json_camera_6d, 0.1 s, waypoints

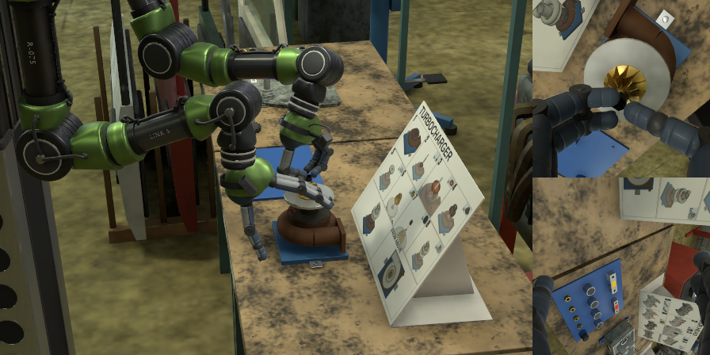R 45 84 1535, 66 71 26, 75 -63 -19, 126, tips 0 -75 146, 12 74 147, -12 74 147. L 85 -2 1820, 16 82 54, -80 43 -42, 4, tips 0 11 129, 12 -10 131, -12 -9 131. Base. Camera 1028, -2 -88 -48
{"right": {"position": [0.045, 0.084, 1.535], "rotation": [-0.028, -0.320, 0.947, 0.752, -0.631, -0.191], "gripper": 0.126, "thumb": [0.000, -0.075, 0.146], "index": [0.012, 0.074, 0.147], "middle": [-0.012, 0.074, 0.147]}, "left": {"position": [0.085, -0.002, 1.820], "rotation": [0.585, 0.366, -0.724, -0.796, 0.432, -0.424], "gripper": 0.004, "thumb": [0.000, 0.011, 0.129], "index": [0.012, -0.010, 0.131], "middle": [-0.012, -0.009, 0.131]}, "base": [0.000, 0.000, 0.000]}

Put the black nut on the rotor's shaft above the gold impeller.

{"right": {"position": [0.045, 0.084, 1.535], "rotation": [-0.025, -0.322, 0.946, 0.753, -0.629, -0.194], "gripper": 0.126, "thumb": [0.000, -0.075, 0.146], "index": [0.012, 0.074, 0.147], "middle": [-0.012, 0.074, 0.147]}, "left": {"position": [0.084, -0.012, 1.815], "rotation": [0.599, 0.331, -0.729, -0.779, 0.453, -0.433], "gripper": 0.006, "thumb": [0.000, 0.012, 0.128], "index": [0.012, -0.010, 0.131], "middle": [-0.012, -0.011, 0.130]}, "base": [0.000, 0.000, 0.000]}
